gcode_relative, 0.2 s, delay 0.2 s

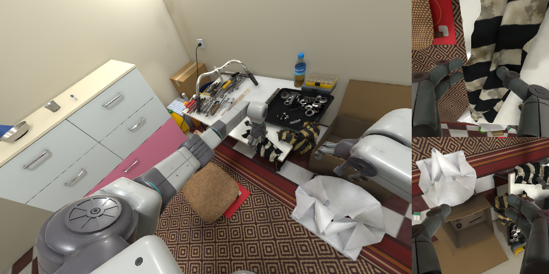R 664 100 573, 10 30 -95, 14 94 31, 84, tips 0 -55 146, 12 47 147, -12 47 147. L 723 448 380, -9 6 -99, 99 -11 -10, 51, tips 0 33 145, 12 -34 146, -12 -35 146. Camera 313 69 1135, 27 65 -71, 67 -66 -35

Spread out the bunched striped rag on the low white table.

T1 G91 G1 X-4.1 Y17.8 Z-28.1 A5.9 B-1.4 C-3.1 S56.6
T1 M100 (thumb) 0.0 5.4 0.0
T1 M100 (index) 0.0 -3.3 0.0
T1 M100 (middle) 0.0 -3.3 0.0
T2 G91 G1 X-1.7 Y-10.0 Z-0.3 A-0.4 B0.1 C3.9 S55.0
T2 M100 (thumb) 0.0 0.9 0.1
